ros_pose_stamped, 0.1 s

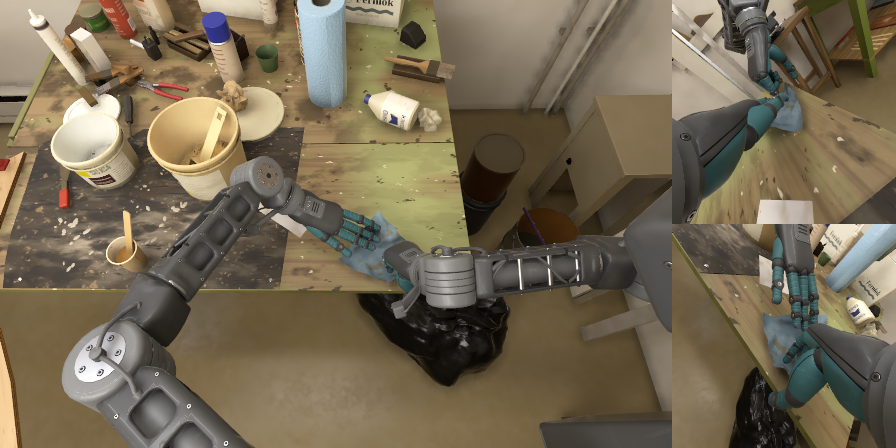R 391 84 819, -11 -3 -99, 95 29 -12, 35, tips 15 12 124, 15 80 126, 6 44 74, -10 40 66. L 507 210 822, 6 -11 -99, 37 92 -8, 28, tips 56 -104 74, 27 -143 97, 5 -150 106, -18 -145 97. Base. Camera 145 215 1587, 46 -3 -89, -13 -99 -4
right_pose: {position: {x: 0.3913, y: 0.0840, z: 0.8188}, orientation: {x: -0.592, y: -0.804, z: 0.045, w: 0.037}}
right_gripper: {position: 0.0347}
right_thumb: {thumb_x: 0.0147, thumb_y: 0.0122, thumb_z: 0.1243}
right_index: {index_x: 0.0149, index_y: 0.0802, index_z: 0.1258}
right_middle: {middle_x: 0.0064, middle_y: 0.0436, middle_z: 0.0740}
right_ring: {ring_x: -0.0098, ring_y: 0.0403, ring_z: 0.0663}
left_pose: {position: {x: 0.5071, y: 0.2097, z: 0.8220}, orientation: {x: 0.188, y: 0.980, z: -0.051, w: 0.039}}
left_gripper: {position: 0.0277}
left_thumb: {thumb_x: 0.0558, thumb_y: -0.1040, thumb_z: 0.0742}
left_index: {index_x: 0.0269, index_y: -0.1434, index_z: 0.0971}
left_middle: {middle_x: 0.0046, middle_y: -0.1500, middle_z: 0.1064}
left_ring: {ring_x: -0.0179, ring_y: -0.1448, ring_z: 0.0972}
base: {forward: 0.0000, left: 0.0000, turn_left: 0.000}

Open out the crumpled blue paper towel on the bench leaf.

right_pose: {position: {x: 0.3898, y: 0.0836, z: 0.8112}, orientation: {x: -0.591, y: -0.803, z: 0.055, w: 0.043}}
right_gripper: {position: 0.0407}
right_thumb: {thumb_x: 0.0148, thumb_y: 0.0121, thumb_z: 0.1243}
right_index: {index_x: 0.0159, index_y: 0.0920, index_z: 0.1248}
right_middle: {middle_x: 0.0064, middle_y: 0.0438, middle_z: 0.0732}
right_ring: {ring_x: -0.0098, ring_y: 0.0397, ring_z: 0.0663}
left_pose: {position: {x: 0.5170, y: 0.2054, z: 0.8120}, orientation: {x: 0.189, y: 0.980, z: -0.056, w: 0.041}}
left_gripper: {position: 0.0279}
left_index: {index_x: 0.0269, index_y: -0.1428, index_z: 0.0978}
left_middle: {middle_x: 0.0046, middle_y: -0.1532, middle_z: 0.1021}
left_ring: {ring_x: -0.0176, ring_y: -0.1444, ring_z: 0.0977}
base: {forward: 0.0000, left: 0.0001, turn_left: 0.000}
